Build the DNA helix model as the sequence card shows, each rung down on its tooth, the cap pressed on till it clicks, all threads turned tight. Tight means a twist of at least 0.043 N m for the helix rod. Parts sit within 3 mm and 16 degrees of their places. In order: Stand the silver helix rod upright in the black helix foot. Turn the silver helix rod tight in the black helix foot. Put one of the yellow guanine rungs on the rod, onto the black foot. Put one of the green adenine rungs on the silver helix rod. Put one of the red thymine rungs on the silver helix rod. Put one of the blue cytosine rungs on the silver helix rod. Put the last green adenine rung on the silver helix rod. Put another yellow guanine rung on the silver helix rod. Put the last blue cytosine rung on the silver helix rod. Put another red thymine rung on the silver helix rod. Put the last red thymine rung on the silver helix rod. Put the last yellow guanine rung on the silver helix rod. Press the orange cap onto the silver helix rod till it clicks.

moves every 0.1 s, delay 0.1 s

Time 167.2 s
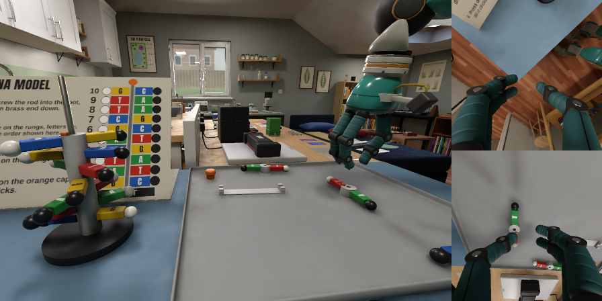C515 R558528342496599514403499477030t500476645i512523647m488523647e615445289 L383479275500600500576500435030t500524645i512477647m488477647e371444205 E476515

R508518501500505499500
R502509501
R500502500500500500500
hold
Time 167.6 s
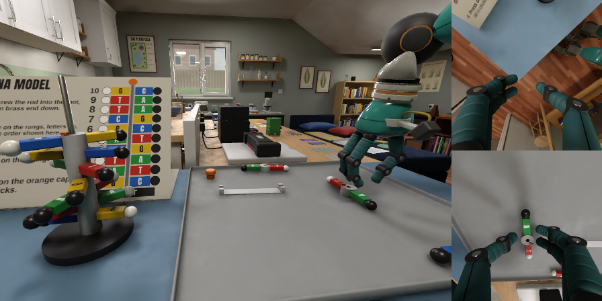C515 R564536343499599514401500488030t500476645i512523647m488523647e616446289 L383480275500600500576500435030t500524645i512477647m488477647e371444205 E476515

hold
R500504501
R500510501500499500500t500504499i500497499m500497499
R501518501t500502500i500498500m500497500
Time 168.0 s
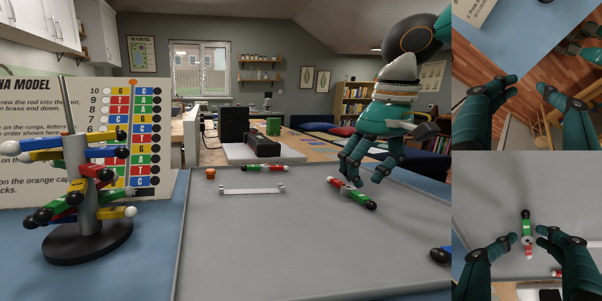C515 R564537343498599514401500488030t500476645i512523647m488523647e616447290 L383479275500600500576500435030t500524645i512477647m488477647e371444205 E476515

R501523501500499500500t500505499i500496499m500496499
R500520500t500500501i500499500m500499500
R500513500t500504499i500497499m500498499
R500506500t500499501i500501501m500501501
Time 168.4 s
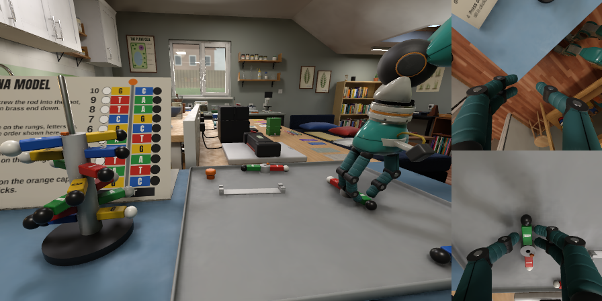C515 R564545343498599514401500486023t500480645i512520646m488520646e613448293 L383480275500600500576500435030t500524645i512477647m488477647e371444205 E476515

hold
hold
R500500500
Rt500505500i500496500m500495500
Rt500506500i500495500m500494500
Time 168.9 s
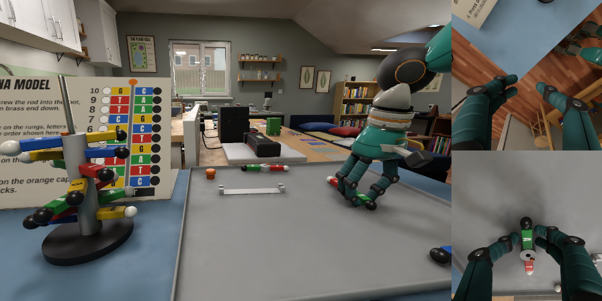C515 R564547343498599514401500486024t500479646i512520647m488521647e613448293 L383480275500600500576500435030t500524645i512477647m488477647e371444205 E476515

Ri500495500m500494500
Rt500506500i500495500m500494500
Rt500501500i500495500m500499500
Rt500505498i500496499m500496498
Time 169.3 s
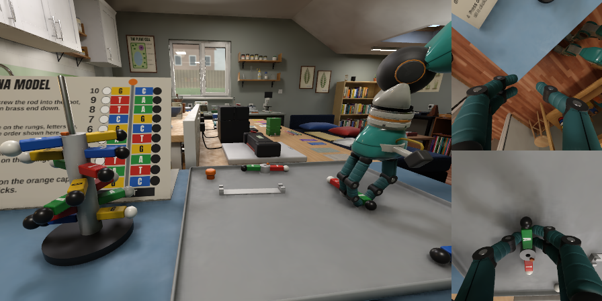C515 R564547343498599514401500486014t500484646i512516647m488516647e613448293 L383480275500600500576500435030t500524645i512477647m488477647e371444205 E476515

Rt500515493i500489495m500488495
Rt500524488i500483492m500482492
R500499500t500526486i500481491m500480491
R499494500500499500500m500480491
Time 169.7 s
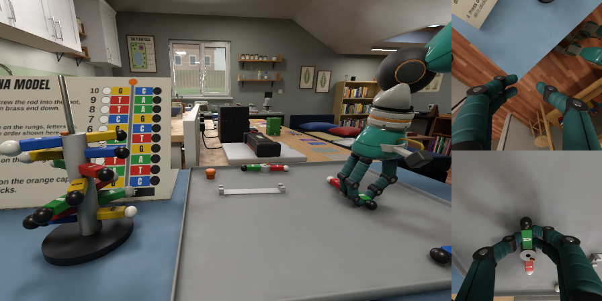C515 R564547343498599514401500486011t500486645i512514646m488515646e613448293 L383480275500600500576500435030t500524645i512477647m488477647e371444205 E476515

R498486500500498500500t500524487
R494473500500495500500
R487462500500490500500
R474454499500481500500
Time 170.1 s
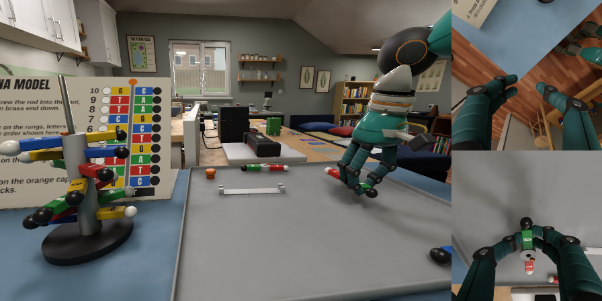C515 R562538343497599514402500481011t500487645i512514646m488515646e615447291 L383479275500600500576500435030t500524645i512477647m488477647e371444205 E476515

R463450499499472500500
R455452499499465500500e484486512
R450456499500461500500
R447460498500459500500
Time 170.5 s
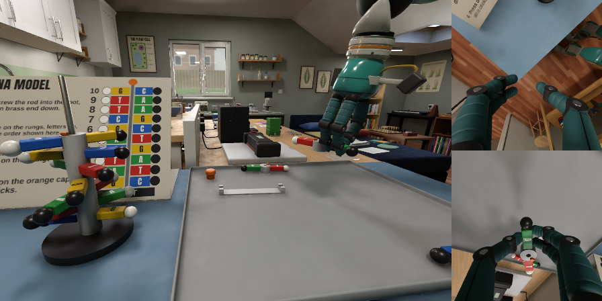C515 R546518342492599511419500441011t500487645i512514646m488515646e612443293 L383480275500600500576500435030t500524645i512477647m488477647e371444205 E476515

R444463497500457500500
R443466498500455500500
R443469499500455500500e458486523
R443471498500455501500e455487521
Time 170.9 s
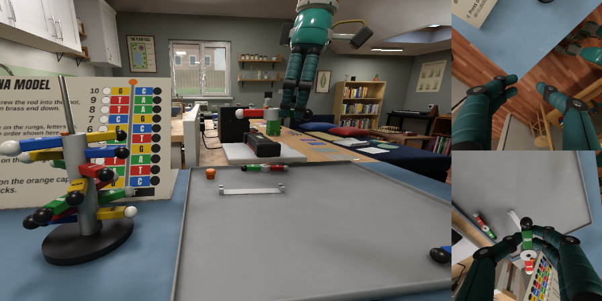C515 R522502341487599504472500404011t500487645i512514646m488515646e598437302 L383480275500600500576500435030t500524645i512477647m488477647e371444205 E476515

R442472498500455501500e450490520
R442475498500455500500e444493519
R441475498501455500500
R440476498501455501500
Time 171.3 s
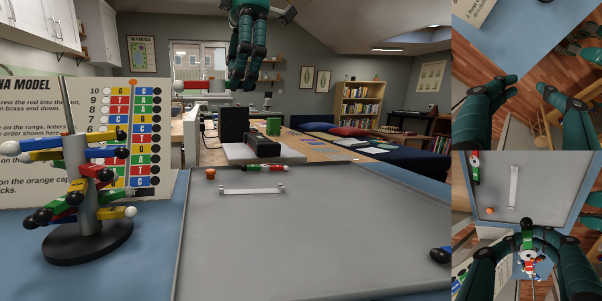C515 R497490339487599494538499407011t500487645i512514646m488515646e576433311 L383480275500600500576500435030t500524645i512477647m488477647e371444206 E476515

R439478498500454500500
R439482498500455500500
R439486497501457500500
R445495497501463501500
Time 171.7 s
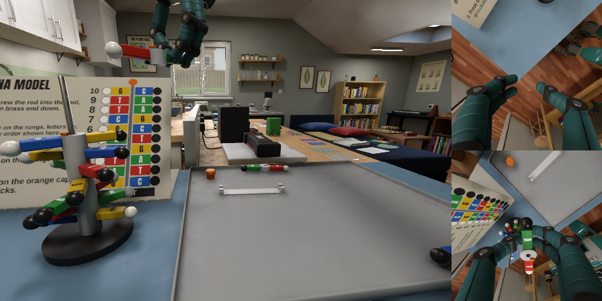C515 R470481337494599487588499452011t500487645i512514646m488515646e546433314 L383480275500600500576500435030t500524645i512477647m488477647e371444205 E476515

R454503498501471501500
R471509500501482500500
R485510500501492500500
R495507501
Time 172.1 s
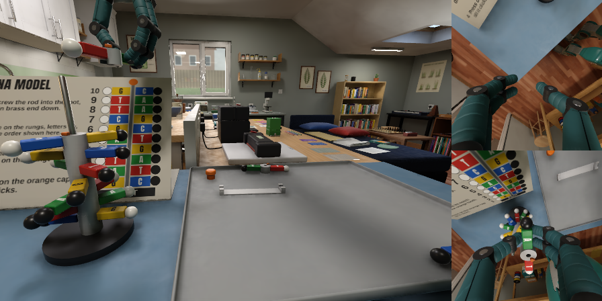C515 R454483336499599486599499487011t500487645i512514646m488515646e520439308 L383480275500600500576500435030t500524645i512477647m488477647e371444205 E476515

hold
R500500500
hold
R498500499
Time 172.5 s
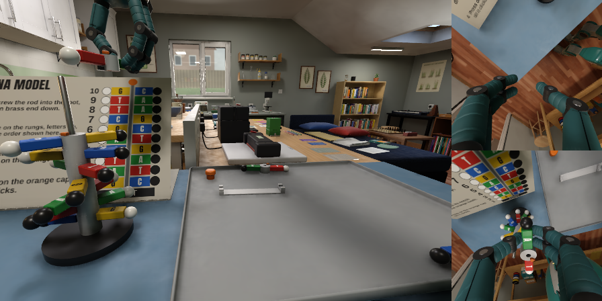C515 R453484336498599486599500487011t500487645i512514646m488515646e518440308 L383480275500600500576500435030t500524645i512477647m488477647e371444205 E476515

R493500494
R485500487499500499500
R480501483499500498500
R478502481499501498500
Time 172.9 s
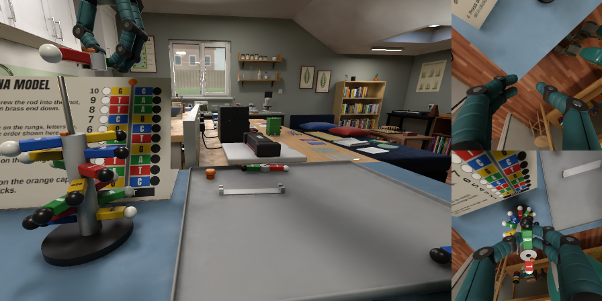C515 R449485332499599485599499487011t500487645i512514646m488515646e515440306 L383480275500600500576500435030t500524645i512477647m488477647e371444205 E476515

R483502485
R489501490500500499500
R495503496
R498506499
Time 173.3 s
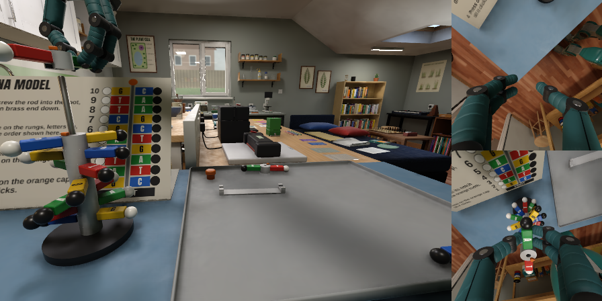C515 R442485327501599485599497487011t500487645i512514646m488515646e507441302 L383480275500600500576500435030t500524645i512477647m488477647e371444205 E476515

R500510500
R500511500
R500508500
R500503500
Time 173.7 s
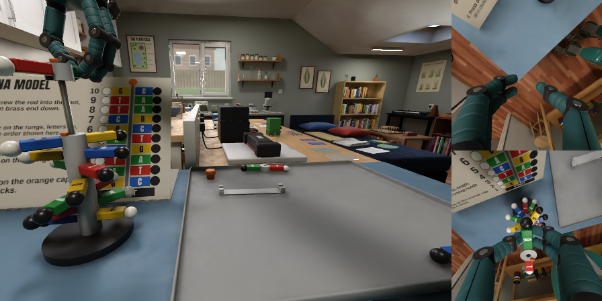C515 R442489327501599485599497487011t500487645i512514646m488515646e508442302 L383480275500600500576500435030t500524645i512477647m488477647e371444205 E476515

hold
hold
R500502500
R500506500
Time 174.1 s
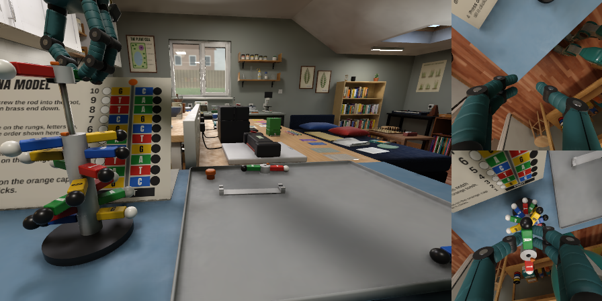C515 R442490327501599485599497487011t500487645i512514646m488515646e508443303 L383480275500600500576500435030t500524645i512477647m488477647e371444205 E476515

R500513500
R500522500
R500528500
R499529500
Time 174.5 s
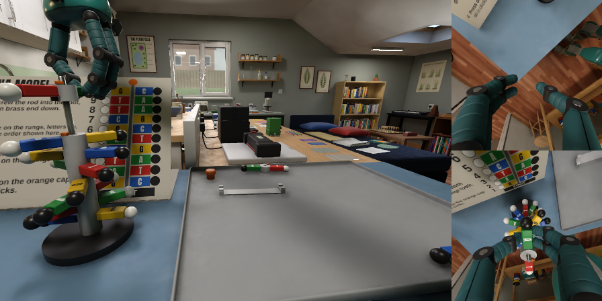C515 R442497327501599485599497487011t500487645i512514646m488515646e510445305 L383480275500600500576500435030t500524645i512477647m488477647e371444205 E476515

R499524500
R500517500
R500509500
hold
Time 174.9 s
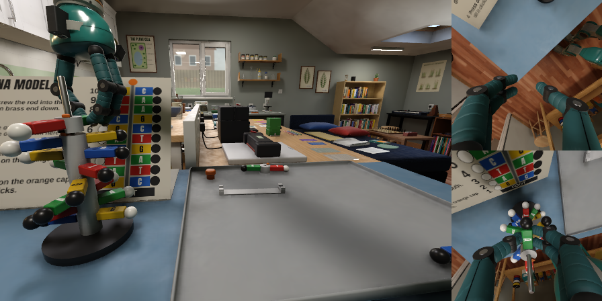C515 R442506327501599485599497487011t500487645i512514646m488515646e511450307 L383480275500600500576500435030t500524645i512477647m488477647e371444205 E476515

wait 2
Rt500513494i500490496m500490496
R500499500t500501500i500499500m500499500
R500498500t500498500i500501500m500501500
Rt500497500i500502500m500502500
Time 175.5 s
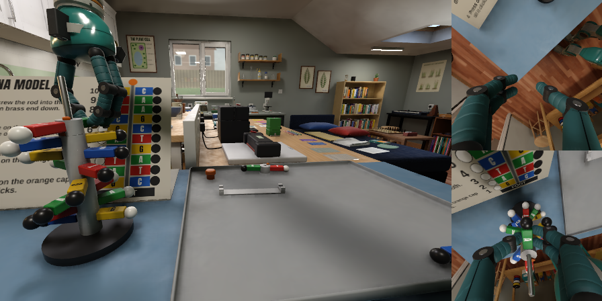C515 R442506327501599485599497487012t500486645i512515647m488515647e511450307 L383480275500600500576500435030t500524645i512477647m488477647e371444205 E476515

R500498500t500497500i500504500m500503500
R500498500t500493500i500507500m500507500
R501495504t500493500m500506500
R504492510500501500500
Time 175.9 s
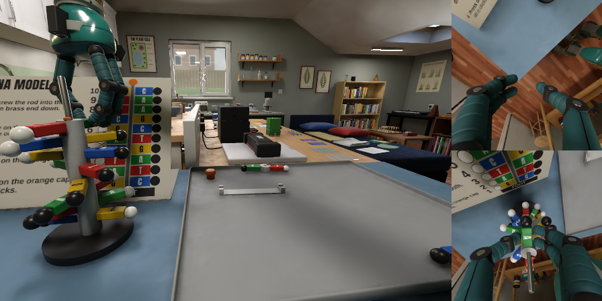C515 R442505327501599485599497486020t500481645i512519647m488519647e511450307 L383480275500600500576500435030t500524645i512477647m488477647e371444205 E476515

R512489520500505500500
R522489529500509500500
R535493536500515500500
R545499538500520500500
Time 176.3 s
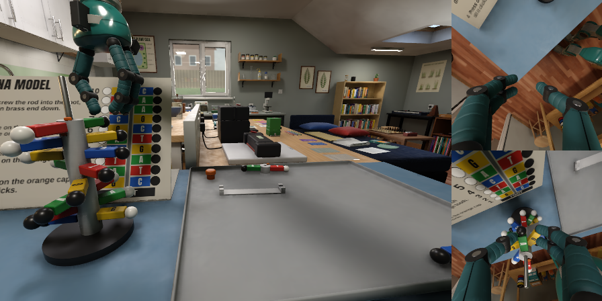C515 R447501335500599485598497480030t500476645i512523647m488523647e513449308 L383480275500600500576500435030t500524645i512477647m488477647e371444205 E476515

R552504538500523500500
R555508536501525500500
R555512534501525501500
R555514532501525501500
